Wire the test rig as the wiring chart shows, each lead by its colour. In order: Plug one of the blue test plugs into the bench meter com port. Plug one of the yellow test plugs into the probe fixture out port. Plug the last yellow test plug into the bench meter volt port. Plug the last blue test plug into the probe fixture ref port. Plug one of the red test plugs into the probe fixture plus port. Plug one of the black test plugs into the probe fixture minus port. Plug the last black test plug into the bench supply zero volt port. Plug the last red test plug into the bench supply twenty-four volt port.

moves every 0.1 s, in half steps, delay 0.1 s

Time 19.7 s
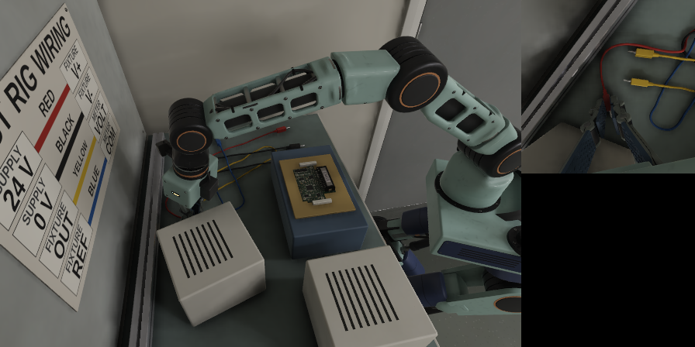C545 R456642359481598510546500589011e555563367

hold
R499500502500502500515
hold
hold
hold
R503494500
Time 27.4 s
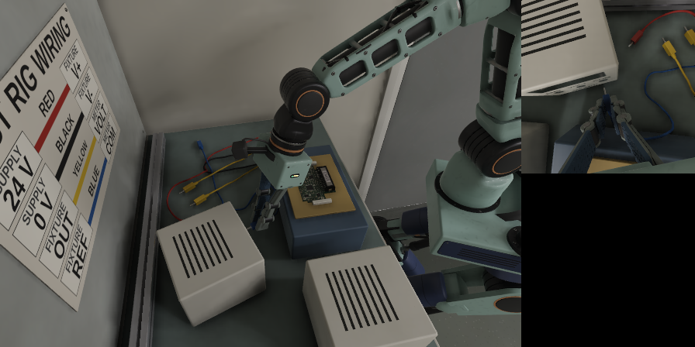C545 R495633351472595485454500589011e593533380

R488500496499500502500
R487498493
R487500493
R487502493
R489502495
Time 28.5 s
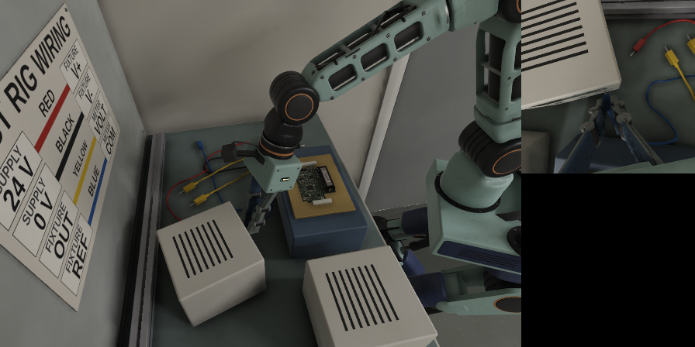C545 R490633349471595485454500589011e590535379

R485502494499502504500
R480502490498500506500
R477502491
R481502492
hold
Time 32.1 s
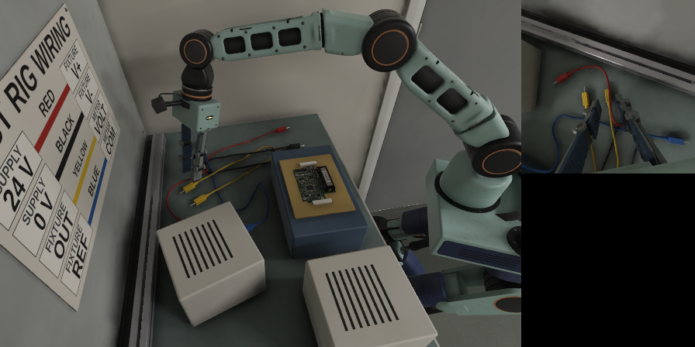C545 R453633390479595478429500570030e555562397

hold
R505500494502508497489
R511500485504516495500
R518500476505516496500
R520502475505514496500
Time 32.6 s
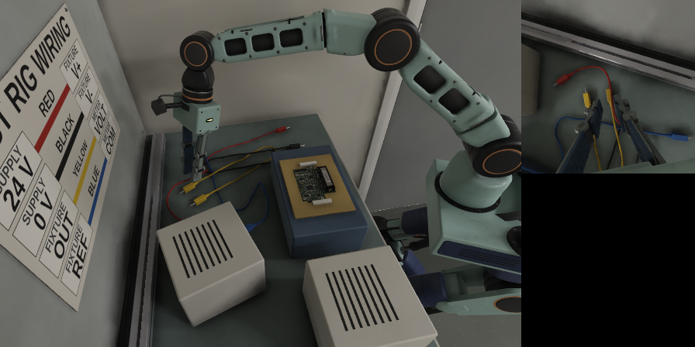C545 R454633388479596481433500574020e556561395

R510514480502508497500
R497528490
R488530503
R483520513
R480514520
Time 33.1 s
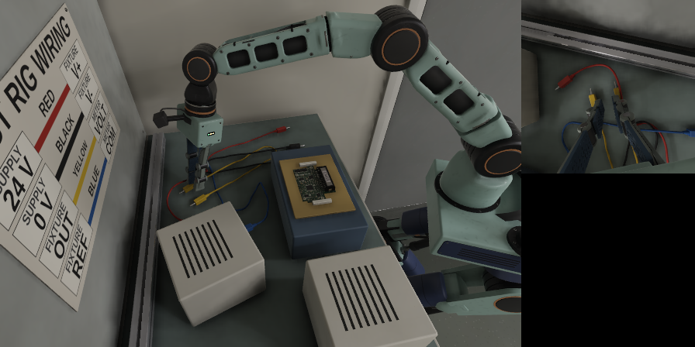C545 R455637385480597484438500578019e557560392

R480512520
R486514512
R493516503
R498514496
R499510494
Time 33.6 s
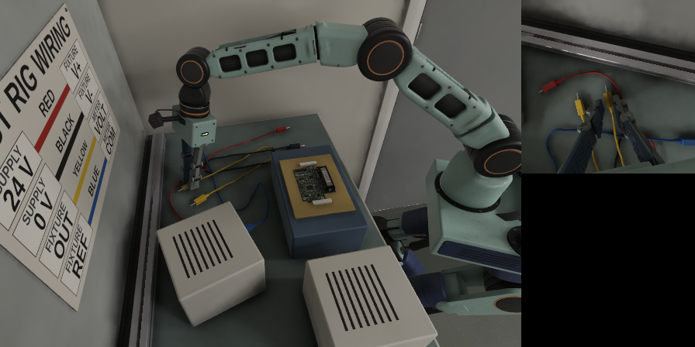C545 R451641389479597484438500579019e553565394

R498502499
hold
R500500500500500500481
hold
hold
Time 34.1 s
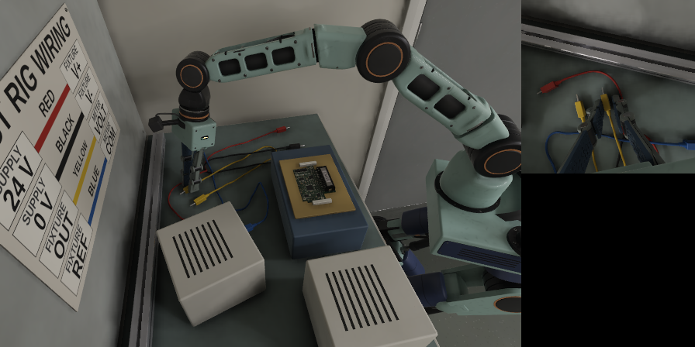C545 R451642388480597484438500578018e552565393

hold
hold
hold
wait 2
Re499498487
Re499498474
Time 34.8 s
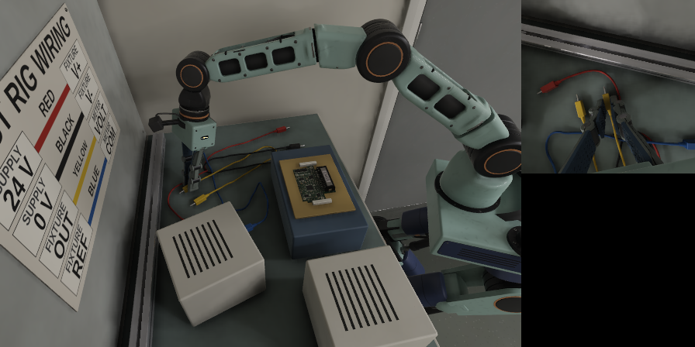C545 R451642388480597484438500578011e552565392

Re498500469
Re497502470
Re497504470
Re497506470
Re495508469
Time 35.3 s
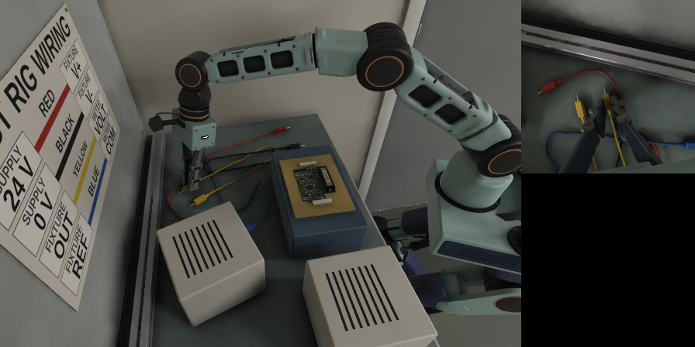C545 R451642388480597484438500578011e551566384

Re497508470
R502490501
R502478504
R513460517500498500500
R528446530500494500500
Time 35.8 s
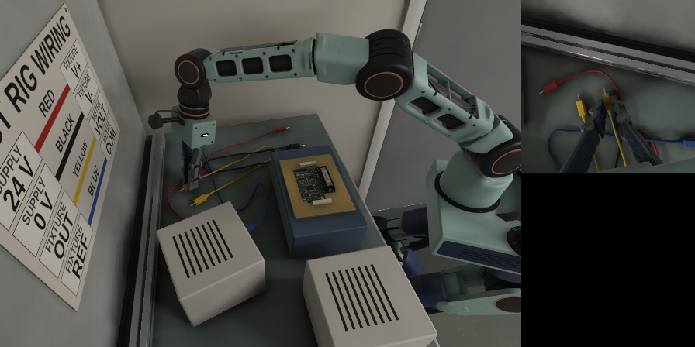C545 R451640388480597484438500578011e551566381

R544432549500498500500
R555430564500502500500
R565438574500508500500e551444515
R572450579500512500500e555446513
R581466573498514499500e562446510
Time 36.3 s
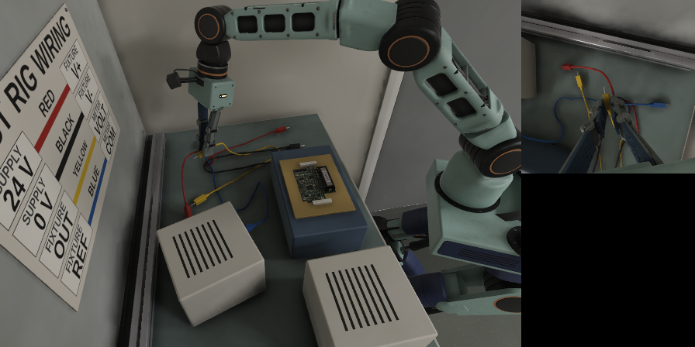C545 R464623402478596484439499579011e562553385

R591480568498514499500e570446509
R602492554500516500500e580446501
R608502538500516500500
R614508520500516500500
R617514513501516498500
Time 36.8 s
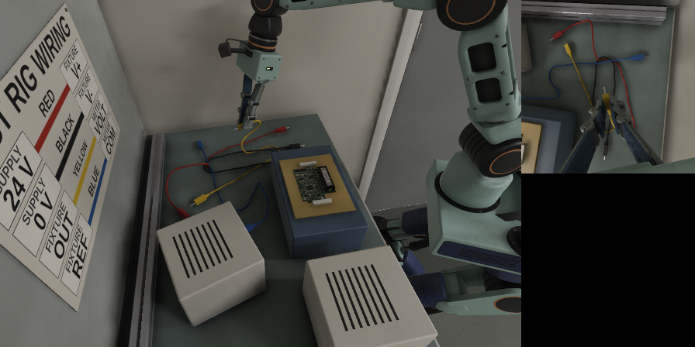C545 R489618419474596486451500587011e584538387

R615518501500514497500
R614522496500512497500
R616524493500512497500
R617524495498512499500
R615524504498510499500
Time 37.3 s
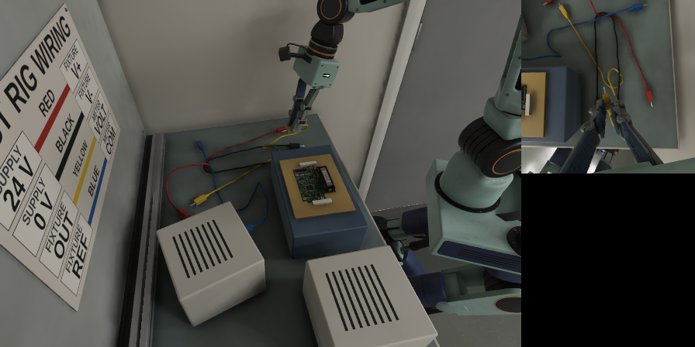C545 R525624419472595490464500593011e621528389

R617522513498508499500
R616522524500506497500
R614518533501506498500
R611516541
R609514544498502499500e581522494
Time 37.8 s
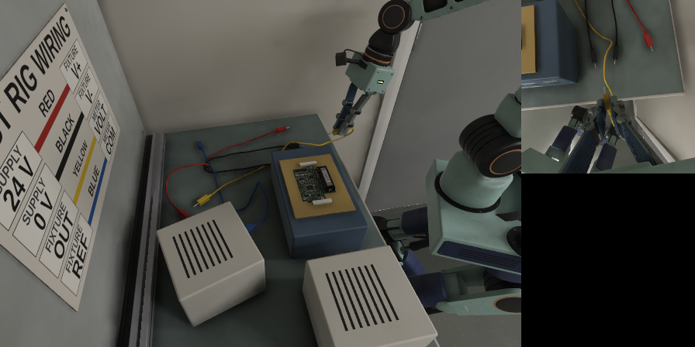C545 R553630424470595491470500595011e645530390

R598510539498502499500
R585506529
R546502498501500498500
R498498462
R461498430501504498500
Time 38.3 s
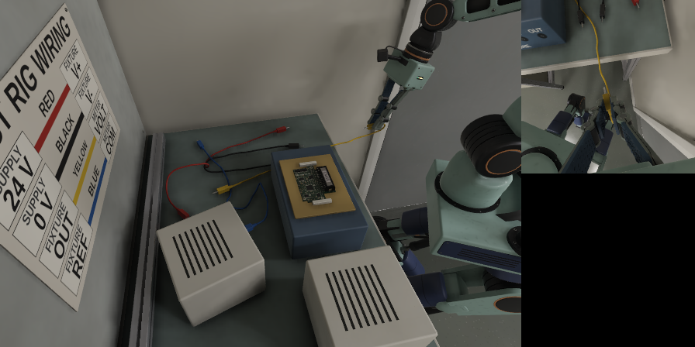C545 R576632430468594490471500596011e664536387

R443498412500506500500
R439502404499510502500
R441504403496512502500
R448504415495512504500
R456504431496510502500
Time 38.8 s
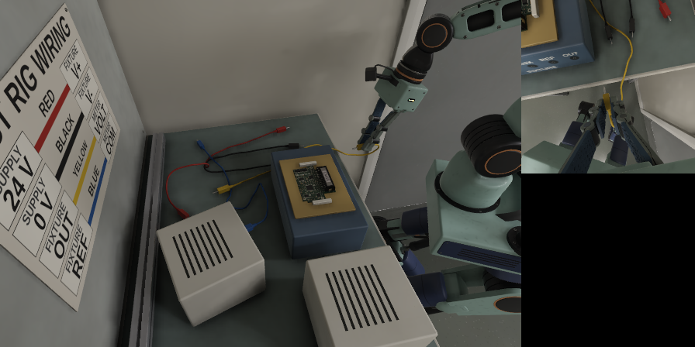C545 R561633405469595494479499598011e661535383

R466502451498508503500
R471500469498506503500
R478500482
R483500493
hold
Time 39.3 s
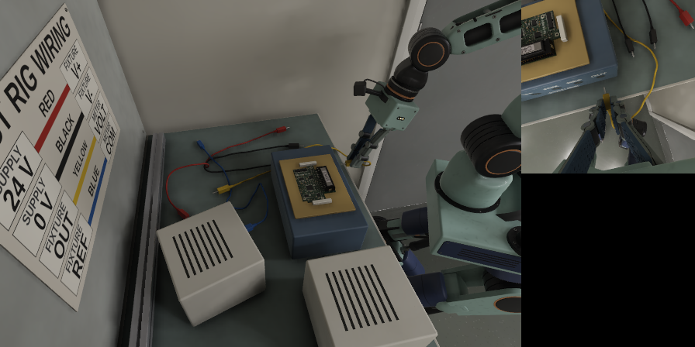C545 R553634395467594495485500599011e655533383

R497498500
hold
hold
hold
R496502499501502498500
R491502499
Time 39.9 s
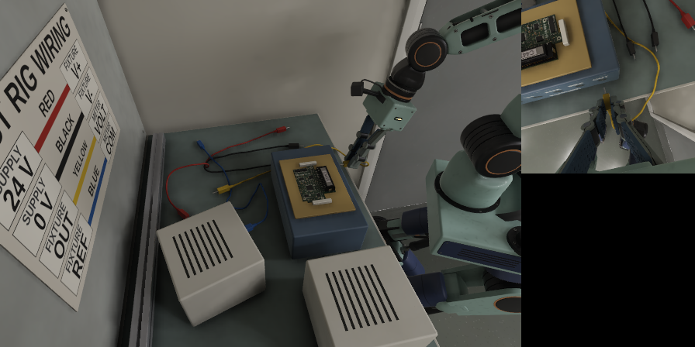C545 R553633395467594495485500599011e655533383

R488500499
R488500499
R487500498
R485500497
R487500498
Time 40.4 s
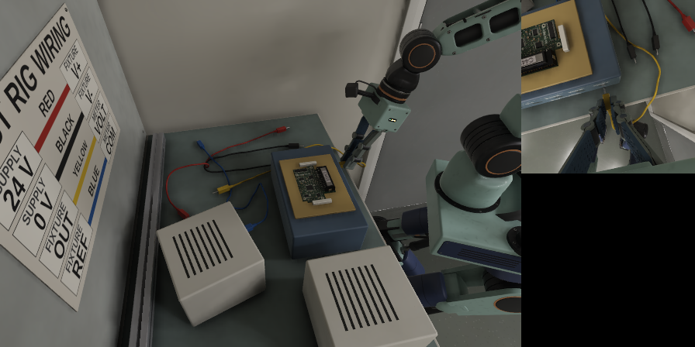C545 R550634395468594496486500599011e651531384

R486500499500500500500e483494510
Re487496511
hold
R497502500
hold
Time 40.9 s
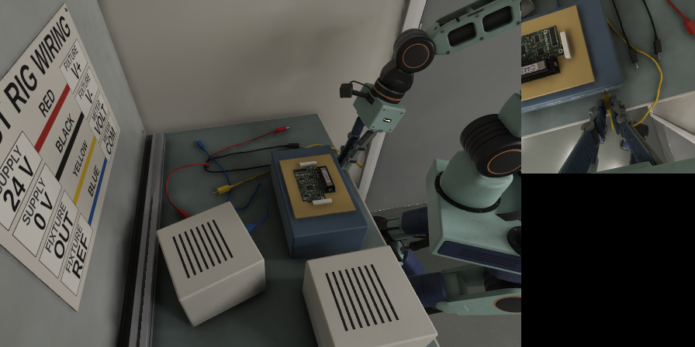C545 R547634394468595495486500599011e648531385

R494502501
R488502499499500502500
R483502500499500504500
R477504498
R474502498
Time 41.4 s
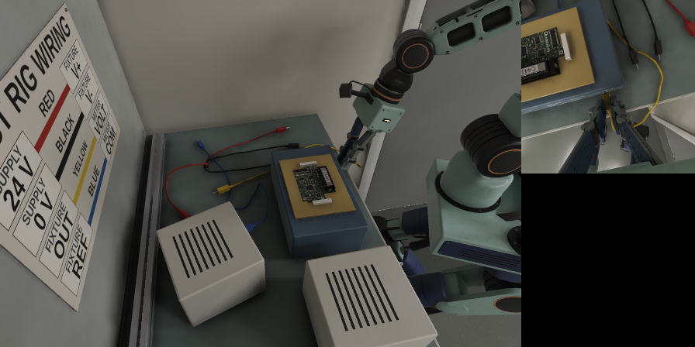C545 R546634394467594495486500599011e647530385

R481502499500500503500
hold
R490502500500502503500e500500507
R497502500
R502502501500500500500
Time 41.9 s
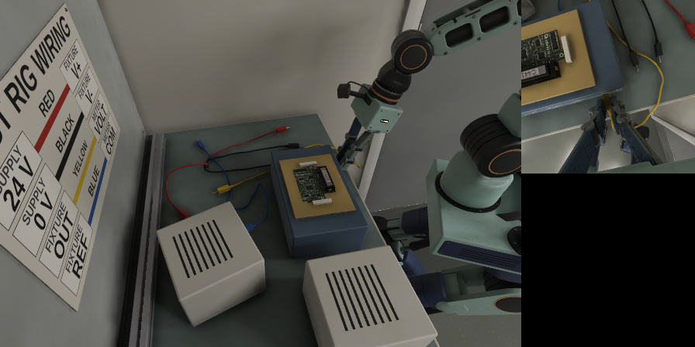C545 R546634394467594495486500599011e647530386

R503500502
R503500502501500498500
hold
hold
R503502502500500497515
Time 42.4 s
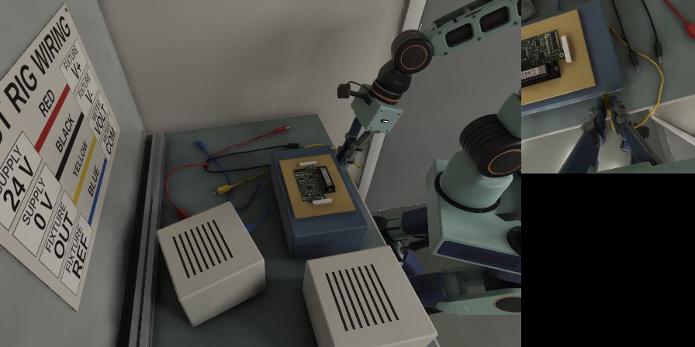C545 R546634394467594495486500599011e647530386

hold
hold
hold
hold
hold
R503492500
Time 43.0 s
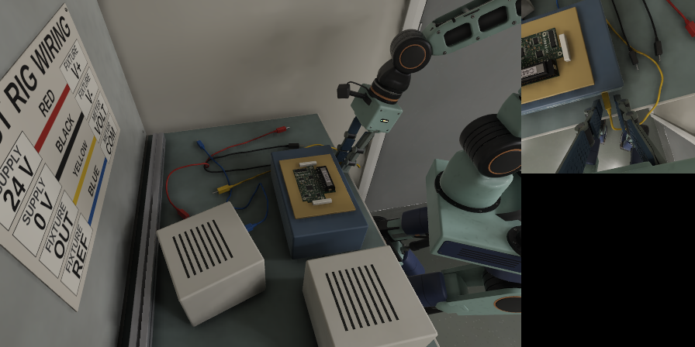C545 R546634394468595495486500599026e647530386

R507482500
R509474514
R509468539501500496500
R507474542
R502488521e503502517
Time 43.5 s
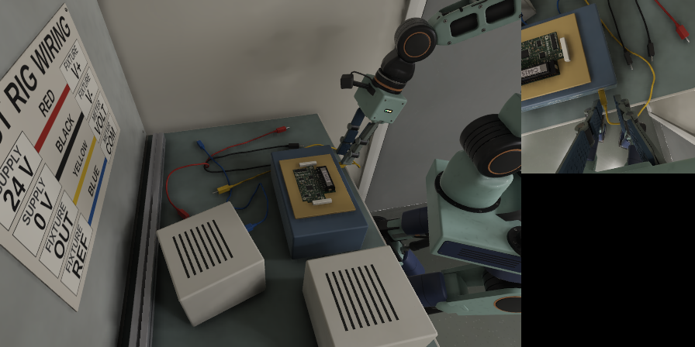C545 R548628398469595496486500599026e650531386

Re506504529
Re506504529
Re505504528
R497500508501500498496
R484498543501498496500
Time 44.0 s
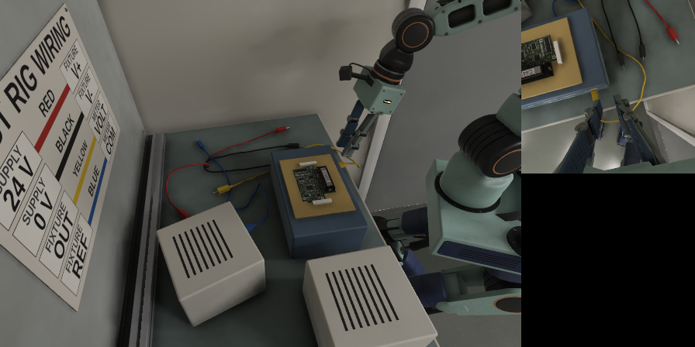C545 R548627401470595496486500599026e652532392

R463498575500498493500
R434504564501500491500
R418510532503500492500
R420514504503498492500
R438516490
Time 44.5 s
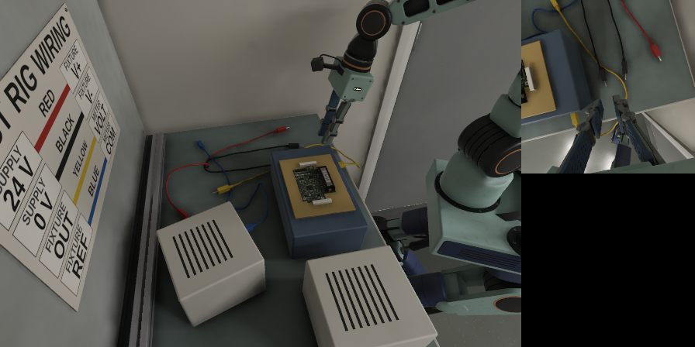C545 R536628414477597496485501599022e630528390

R461518486501500498500
R477518491
R491512496
R497506498
hold
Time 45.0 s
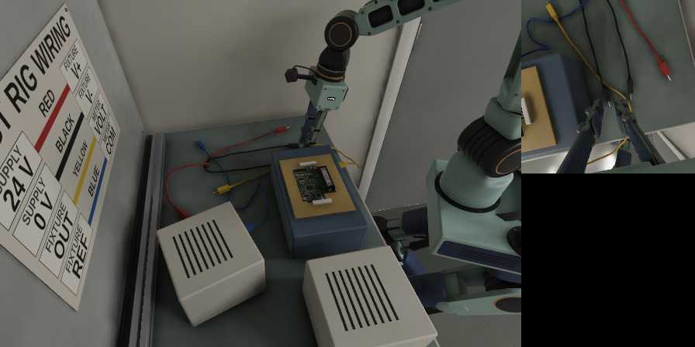C545 R526632412480598496484500599022e616528387

hold
hold
R503508500500496500497
R504518501500492500500
R500532500500492500500
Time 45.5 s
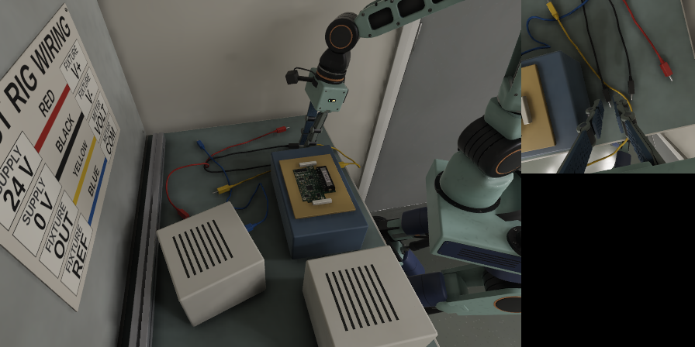C545 R526634411479598496481500598019e615528387

R496540499500494500500
R496536499
R497526500
R498514499
R498506499
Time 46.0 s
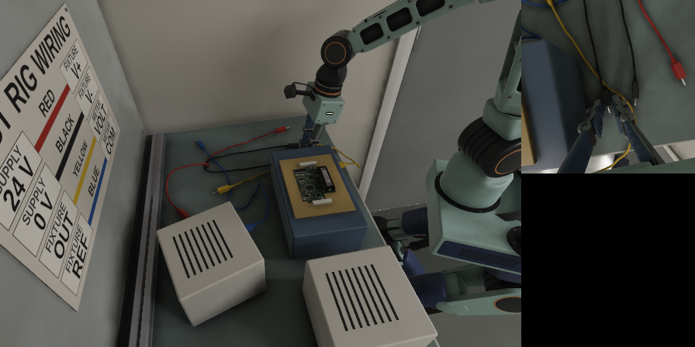C545 R525642411480598495479500598019e609529386

hold
hold
R500500500500500500481
hold
hold
hold
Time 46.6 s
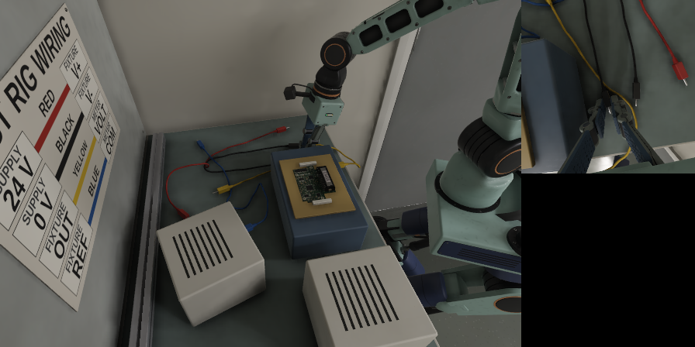C545 R525642411480598495478500598011e609529386

hold
hold
R500498500
R500488500
R499476504
R496462519500498500500
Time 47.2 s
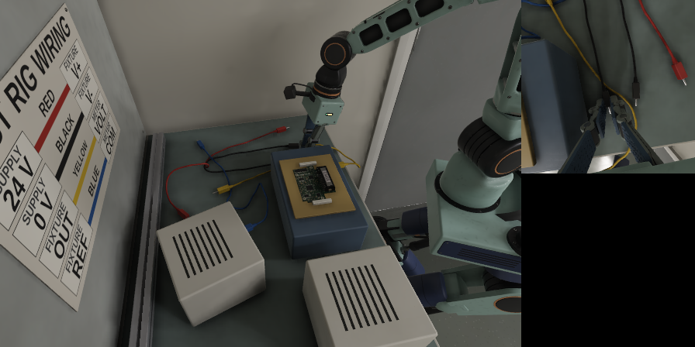C545 R525640411480598495479500598011e611529386

R492456541500496500500
R487466569500496500500
R483486589500496500500
R485510585500496500500
R488530568502496501500
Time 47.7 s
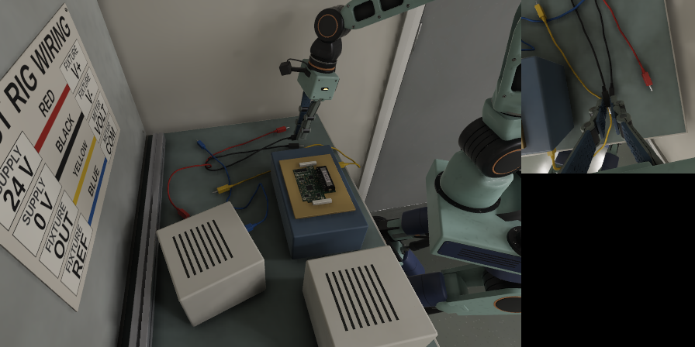C545 R522633428480598494475501597011e602531388

R493538544e455514504
R496534522
R500524507
R500516503
R500510500
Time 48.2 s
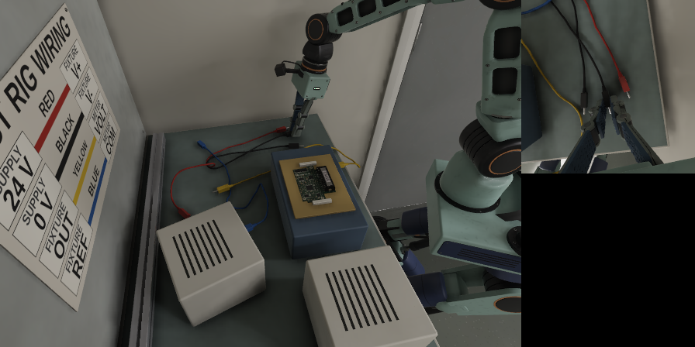C545 R521641436480598494474500596011e595533389

hold
hold
R500500500
hold
hold
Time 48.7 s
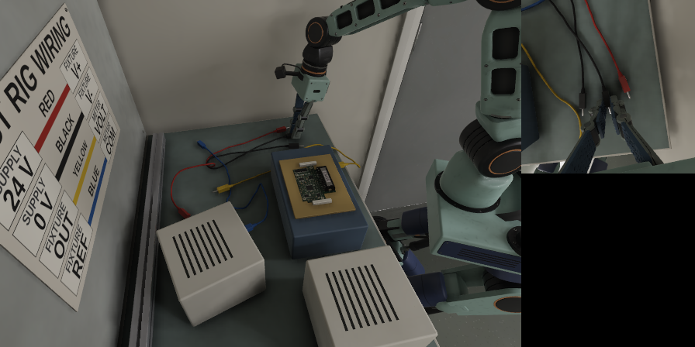C545 R521642436480598495474500596011e594533389

hold
R500500500500500500515
hold
hold
hold
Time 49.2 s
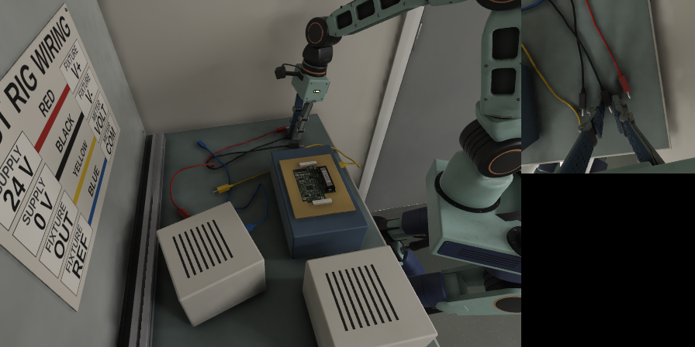C545 R521642436480598495474500596026e594533389

R502494501
R504482501
R507462500
R510444503
R500440493500498500504
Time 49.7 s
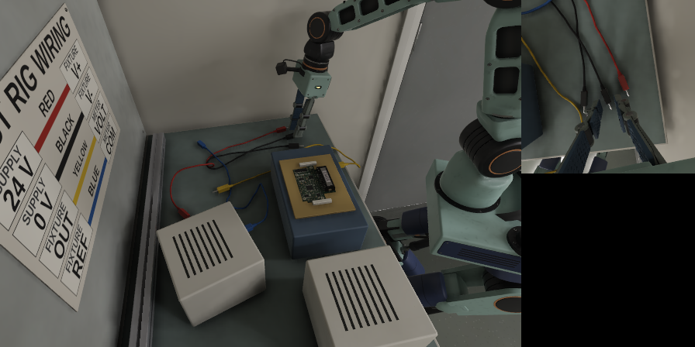C545 R522636436479598495474500596026e599531389

R477454471499494502500
R449474448498492503500
R427488430498494503500
R416498418499494504500
R418502416499494504500
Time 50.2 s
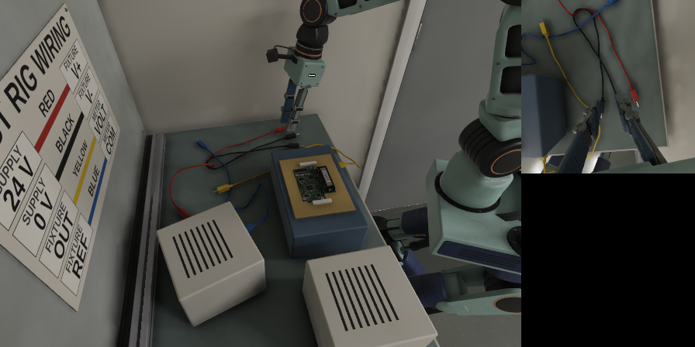C545 R512627426478597493469500595030e598532387

R419502417498494506500
R417502413498492506500e455518473
R422504414496492505500
R426508415496494505500
R435510423498496506500
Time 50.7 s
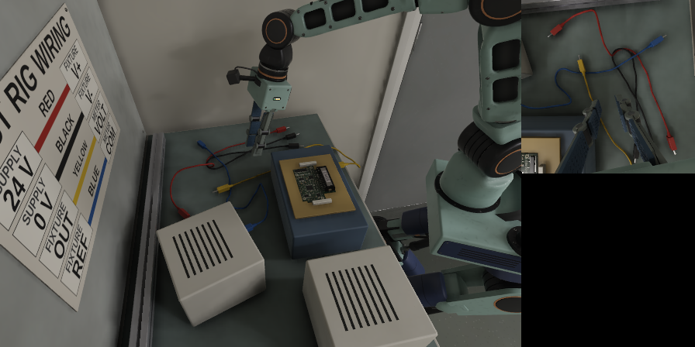C545 R490628403475596490463500593030e586536381

R450512437498494506500
R463514456
R476516475498498503500
R487514488
R495508496
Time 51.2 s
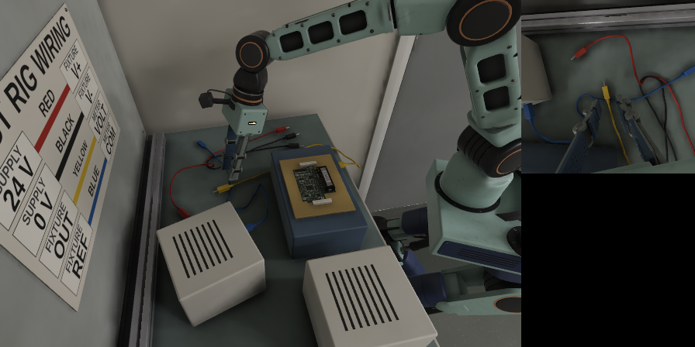C545 R476632387472595488459500591030e578541376

hold
hold
hold
R497508498500502500488
R492520497
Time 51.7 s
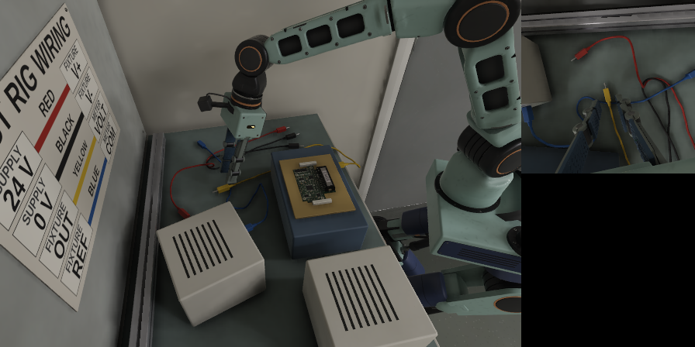C545 R476633387472595487460500591030e578541376

R491532496500502500500
R491536496
R491530496
R494520498
R496512499
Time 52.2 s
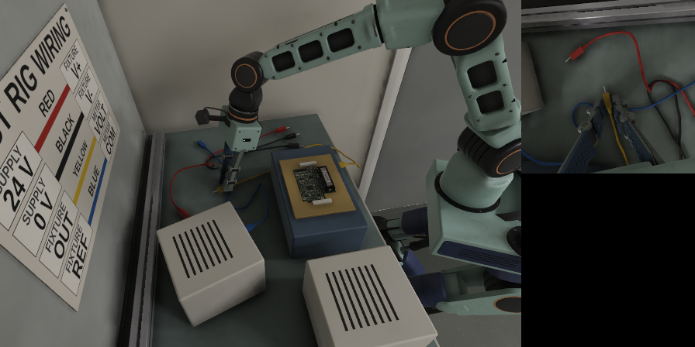C545 R473641386472595488461500592018e573544376

R498506499502500501482
hold
hold
hold
R498500503
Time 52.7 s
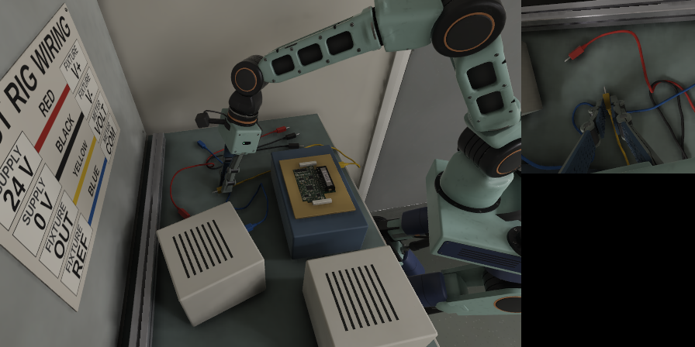C545 R473641385472595488461500592011e573544375

R499490504
R505476504
R520452507
R536436511e545472503
R556420515498498499500e561464507
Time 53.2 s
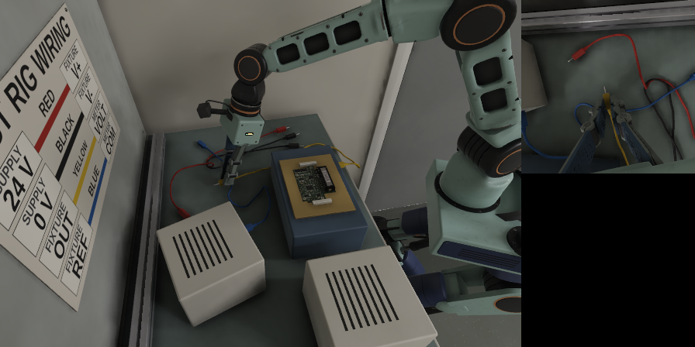C545 R477632387471595488461499592011e580540376

R565412515498496499500
R575410509
R580416498501498498500
R582424475501496498500
R579438448
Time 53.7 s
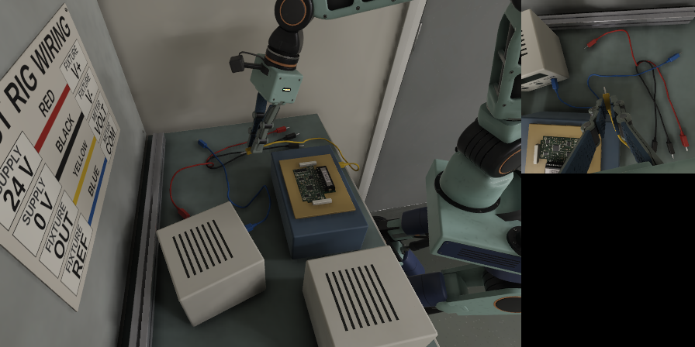C545 R496611389470595488459499591011e599532380

R561462418500496497500
R539488398
R511512385500496497500
R489526386
R467538392
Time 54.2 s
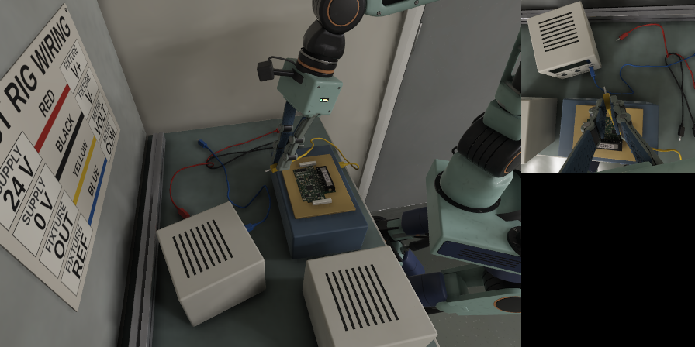C545 R506606364472595487456499590011e613528382

R457544402499498502500
R466558424
R481568452
R494570471
R503566485
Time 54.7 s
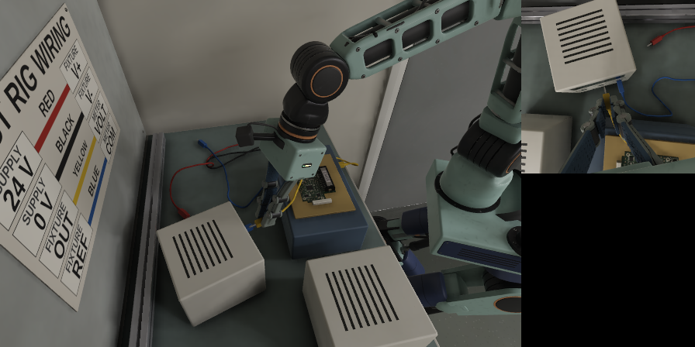C545 R498623342472595487455499589011e600532372

R506554492
R504538495e494504488
R502522497e495502489
R503512500e498502496
R502506501e498500499
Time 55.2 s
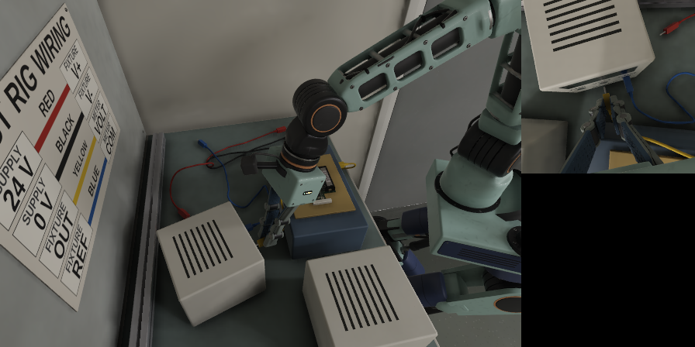C545 R499632341472595486455500589011e598533369

R500502500e498500499
hold
hold
R497500500
R496498499
R496498499
